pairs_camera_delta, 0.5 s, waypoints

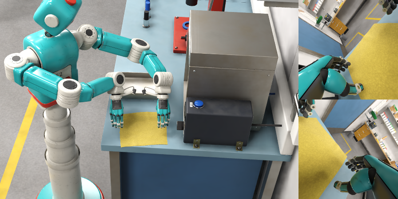R -110 85 1835, 2 77 64, 8 64 -77, 38, tips 10 7 82, 14 55 83, 3 55 83, -8 56 80, -19 57 72. L 38 84 1851, -8 77 64, -8 -64 76, 43, tips 10 -4 82, 13 -56 82, 3 -58 83, -8 -57 80, -19 -57 72. Camera 2215, 2 -74 -67

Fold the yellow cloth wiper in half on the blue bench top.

R: position x=+13 y=+2 z=+3 rotation rx=+0.3 ry=-0.3 rz=-0.8 grip=+1 thumb thumb_x=+0 thumb_y=+0 thumb_z=+0 index index_x=+0 index_y=+0 index_z=+0 middle middle_x=+0 middle_y=+0 middle_z=+0 ring ring_x=+0 ring_y=+0 ring_z=+0 little little_x=+0 little_y=+0 little_z=+0 | L: position x=+10 y=-2 z=-1 rotation rx=+0.0 ry=-0.3 rz=-0.7 grip=-5 thumb thumb_x=-1 thumb_y=-3 thumb_z=+0 index index_x=+0 index_y=+2 index_z=+0 middle middle_x=+0 middle_y=+3 middle_z=+0 ring ring_x=+0 ring_y=+1 ring_z=+0 little little_x=+0 little_y=+0 little_z=+0
